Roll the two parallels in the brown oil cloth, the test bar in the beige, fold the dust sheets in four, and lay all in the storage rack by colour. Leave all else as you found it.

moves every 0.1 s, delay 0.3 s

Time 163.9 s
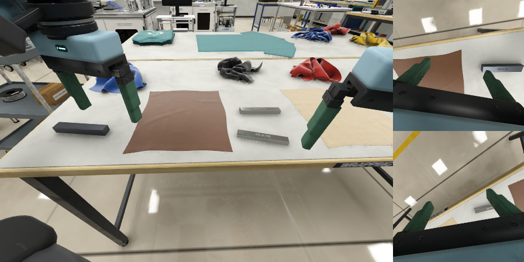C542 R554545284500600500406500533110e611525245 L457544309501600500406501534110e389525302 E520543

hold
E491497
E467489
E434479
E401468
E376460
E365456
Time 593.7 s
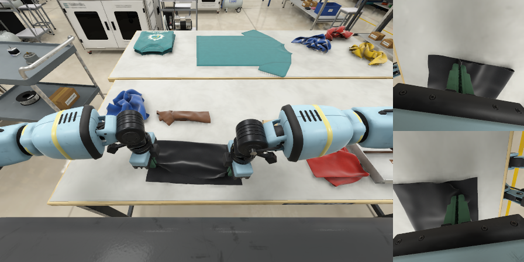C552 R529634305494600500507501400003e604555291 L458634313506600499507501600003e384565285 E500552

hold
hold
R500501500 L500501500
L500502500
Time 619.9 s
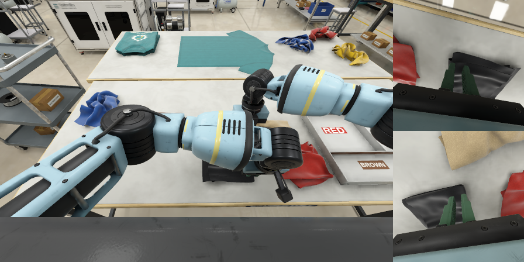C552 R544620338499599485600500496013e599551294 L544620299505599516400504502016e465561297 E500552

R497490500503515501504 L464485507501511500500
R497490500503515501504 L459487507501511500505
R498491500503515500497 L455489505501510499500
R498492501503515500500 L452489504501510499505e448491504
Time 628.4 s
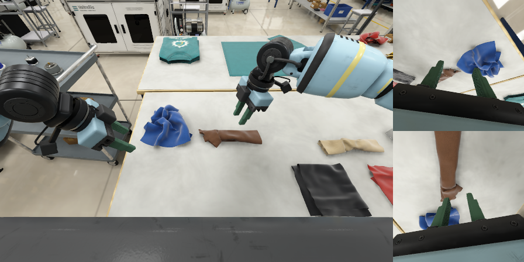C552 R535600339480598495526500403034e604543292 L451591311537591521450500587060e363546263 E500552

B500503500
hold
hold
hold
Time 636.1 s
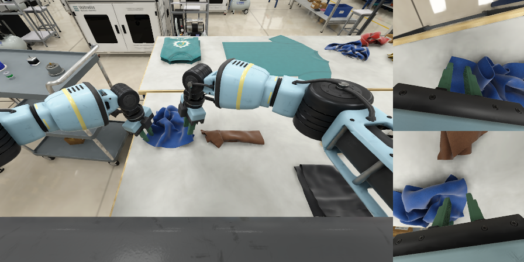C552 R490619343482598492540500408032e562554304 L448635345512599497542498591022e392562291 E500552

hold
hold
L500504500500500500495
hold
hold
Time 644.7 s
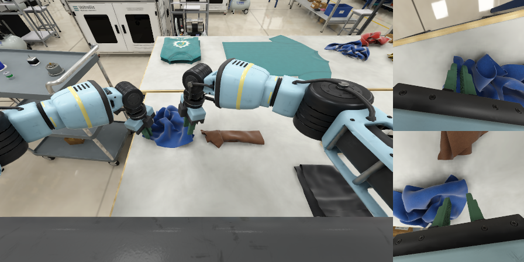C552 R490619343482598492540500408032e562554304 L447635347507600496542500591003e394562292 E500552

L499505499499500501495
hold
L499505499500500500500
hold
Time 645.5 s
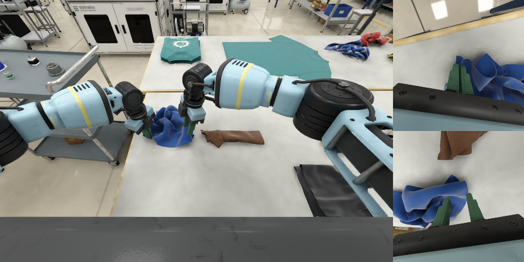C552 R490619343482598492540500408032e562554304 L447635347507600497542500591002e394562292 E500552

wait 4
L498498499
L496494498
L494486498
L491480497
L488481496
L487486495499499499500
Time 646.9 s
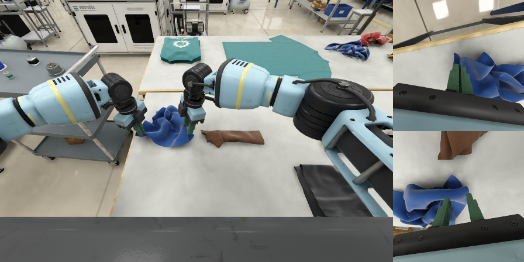C552 R490619343482598492540500408032e562554304 L440625344508600496541501591002e387558288 E500552

L478493490498495496500
L478494491498495496500
L477496493498496497500e484495485
L477498493498496497500e486495486
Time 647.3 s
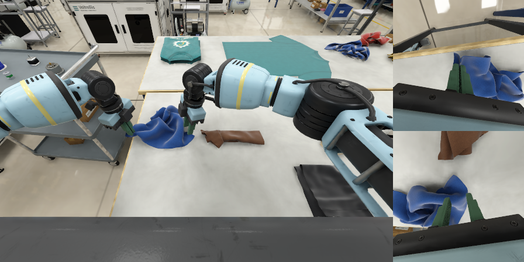C552 R490619343482598492540500408032e562554304 L432621340514599494534501594002e379556282 E500552

L481499494499497497500
L486499495499498498500
L493500497
L498500499500499500500
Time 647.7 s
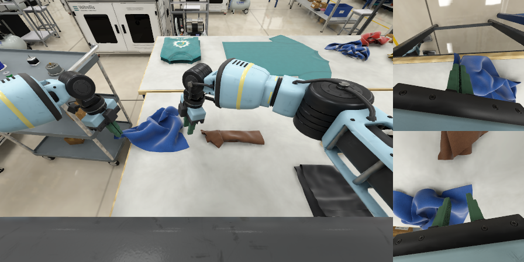C552 R490619343482598493540500408032e562554304 L422620337519598493529501596002e372555276 E500552

hold
hold
hold
R497503495501502499500
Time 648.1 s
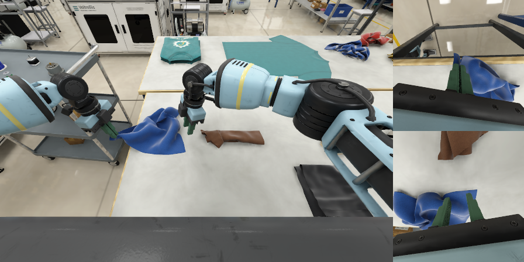C552 R490619343482598492540500408032e562554304 L421620336520598493528501596002e371555274 E500552

R493508490501505498500
R488514485501508497500
R486518482501511496500
R486518485502512495500
R489518489502511495500
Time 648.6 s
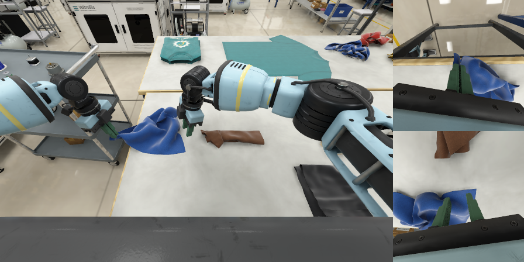C552 R488621340484599494535500406032e561555304 L421620336520598493528501596002e371555274 E500552

R491517493501507497500
R494516498
R497513500500501500500
R499509501
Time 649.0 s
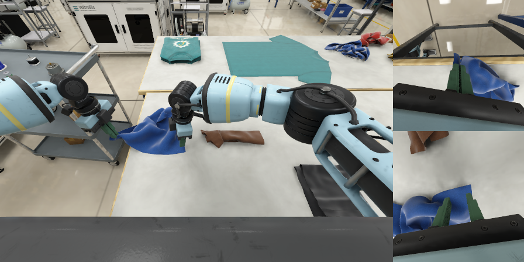C552 R483629334490600499519501402032e555557303 L421620336520598493528501596002e371555274 E500552

R500505500
hold
hold
hold
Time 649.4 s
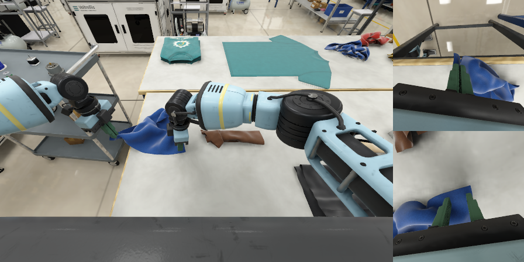C552 R481634334491600499517501402032e554560302 L421620336520598493528501596002e371555274 E500552

hold
R500502500
R500504500
R500505500
R500504500
R500504500
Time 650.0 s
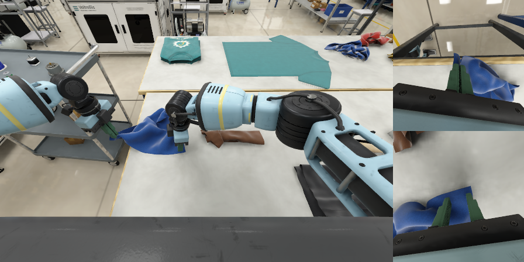C552 R481635334491600499518501402032e554560302 L421620336520598493528501596002e371555274 E500552

R500505500
hold
R500504500
hold
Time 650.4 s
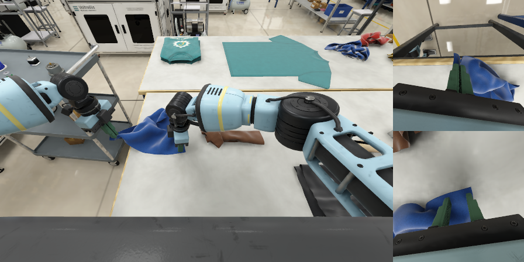C552 R481636334491600499518501402032e553561302 L421620337520598493528501596002e371555274 E500552

R500504500500500500495
hold
hold
R500503501
R500503501500500500496
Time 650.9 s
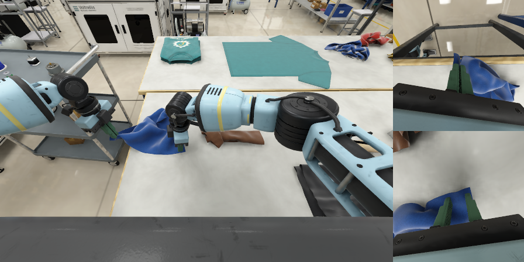C552 R481636334491600499518500402028e553561302 L421620337520598493528501596002e371555274 E500552

hold
R501504500
hold
R500504500500500500495
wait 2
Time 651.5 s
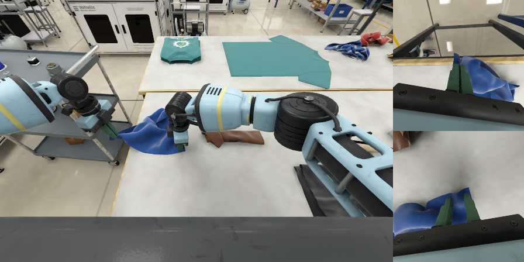C552 R481636334491600499518501402024e553561302 L421620337520598493528501596002e371555274 E500552

hold
R501504500500500500496
hold
hold
hold
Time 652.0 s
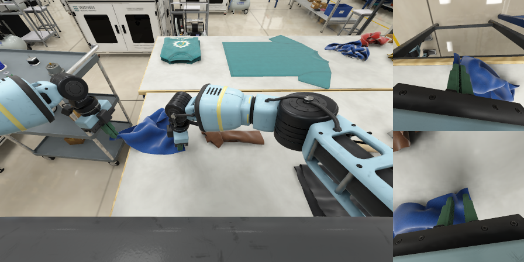C552 R481636334491600499518501402016e553561302 L421620337520598493528501596002e371555274 E500552

R501503500500501500495
hold
R501504501
hold
R501504500500500500497
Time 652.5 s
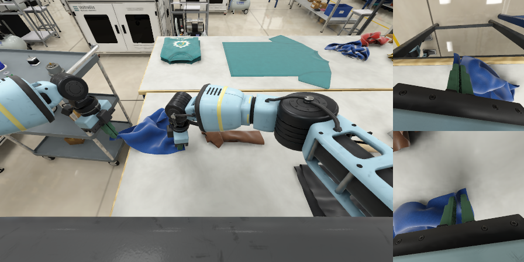C552 R481636334491600499518501402011e553561302 L421620337520598493528501596002e371555274 E500552

hold
hold
hold
R501504501500500500497
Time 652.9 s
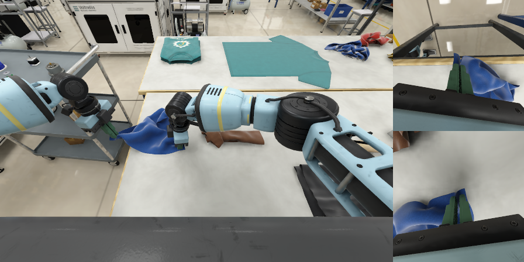C552 R481636334491600499518501402007e553561302 L421620337520598493528501596002e371555274 E500552

hold
R500504501500500500504
hold
R501504500500500500495
hold
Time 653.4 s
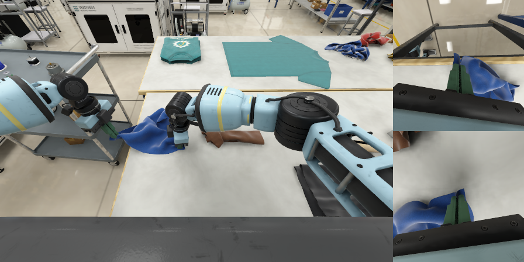C552 R481636334491600499518501402003e553561302 L421620337520598493528501596002e371555274 E500552

hold
hold
hold
hold
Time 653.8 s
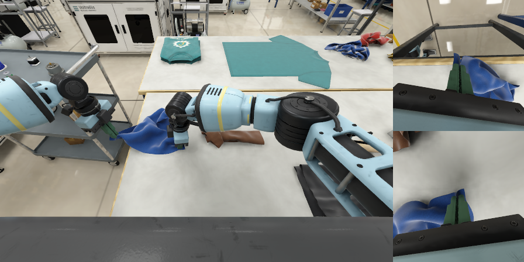C552 R481636334491600499518501402003e553561302 L421620337520598493528501596002e371555274 E500552

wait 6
R501497500 L500497500501499500500
R501488501 L499492500501498500500
R503474501501500501500 L499484499502496501500
R505465500502501501500 L499479498503495501500
R505460500502501500500 L499477497504494501500
R504459499502500500500 L500476497504494501500
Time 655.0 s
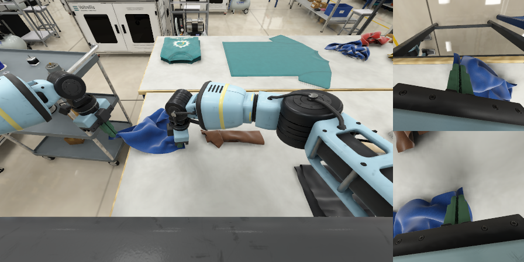C552 R482630334490600500518502402003e555557303 L420616336520598495525500597002e370554273 E500552

R504458500 L500473498502495502500
R504458500500500501500 L501471498500496502500
R506458499499500501500 L503468499499497501500e501486503
R506458497498500501500 L503465499498497501500e502485504
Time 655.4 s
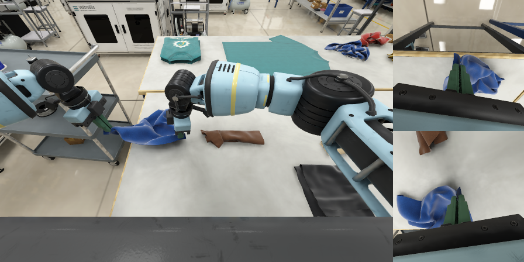C552 R484612334490599503517505402003e561548304 L420605335518598502516495599002e367550270 E500552

R506458497 L503464497e502486503
R507460498499500501500 L503464496499498500500e501486501
R508462497499500501500 L503464496498497501500
R509462496499500501500 L504464496498497501500
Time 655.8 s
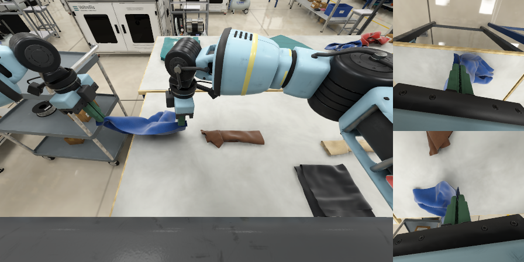C552 R486593333488599502517504402003e564538304 L421590334516599501512497599002e367544271 E500552

R510464496499500501500 L506466496498497501500
R511466496498500501500 L508468495498497501500
R514466493497499500500 L511469492497497501500
R516466489496499500500 L513469487496498500500
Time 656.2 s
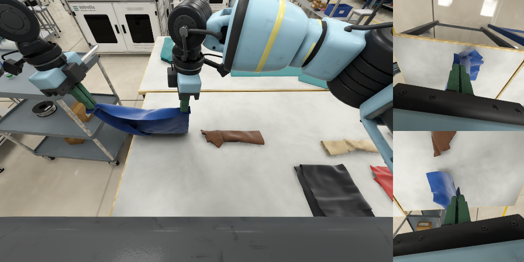C552 R490577332486599501517503402003e569530303 L423575333515599500508499600002e369538273 E500552

R520467483495499500500 L518470481495498500500
R524470478495499500500 L523471477494498500500e508484506
R527477477495500500500 L526476476494498500500e509485507
R528485477495500499500e527492491 L527481476495498500500e509489507
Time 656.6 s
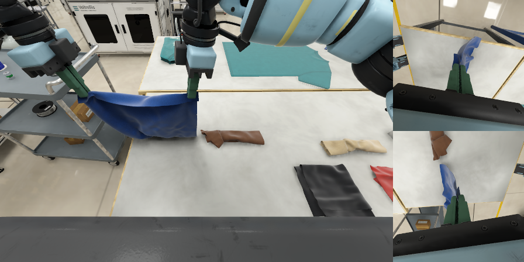C552 R497562327486599495518498402003e575524301 L429561327514599495504504600002e372533276 E500552

R529492476495499499500e529488488 L528489475495499500500e510492508
R529496475494499500500e530489486 L528495474494499500500e509492507
R529499473494499500500 L529500472494500500500
R529498472494499500500e531496485 L530500470494500500500
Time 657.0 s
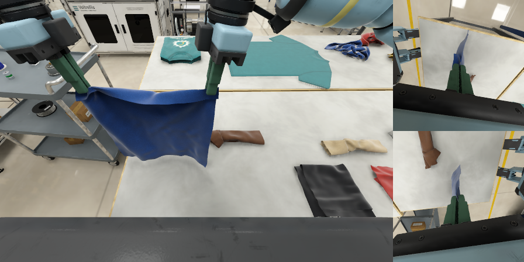C552 R509554316486598489519492402003e586519296 L440553316514598488502512599002e376527279 E500552

R530498471494499500500e531493482 L530501469494500500500
R530498471494499500500e530496482 L528500470494500499500
R523498476496500499500e523501487 L522499476495500499500
R515501483497500499500e514504493 L516500483
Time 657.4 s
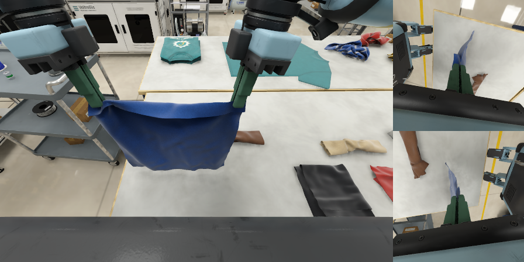C552 R522554304486597480520483404003e600517289 L453553303513597480501520598002e381525282 E500552

R507501491e507503497 L508500492498500500500
Re501501498
R500500500499500500500
hold
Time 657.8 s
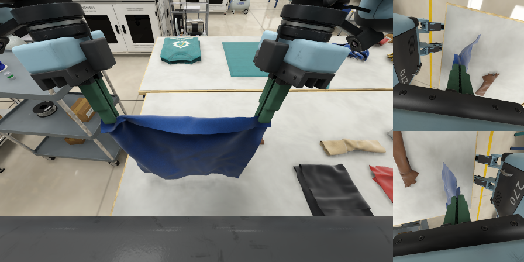C552 R529554296487596476521479404003e607518285 L460553296514596475501525597002e384524285 E500552

hold
hold
B492500500
B477500501
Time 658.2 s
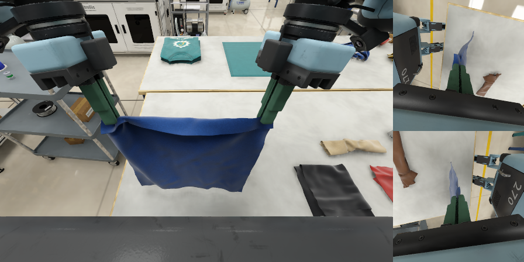C552 R529554296487596476521479405003e607518285 L460553296514596475501525597002e384524285 E500552

B461500501
B451500501
B449499501
B455499501
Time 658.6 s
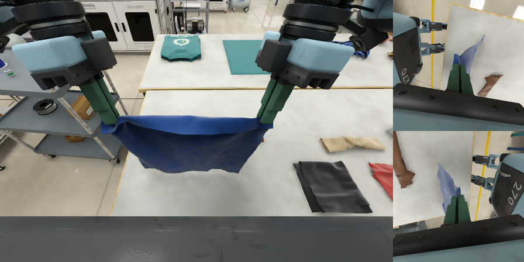C552 R529554296487596475521478405003e607518284 L460553295514596474501526597002e384524283 E500552

L500501503500500500500 B468500501
B486500500
hold
hold
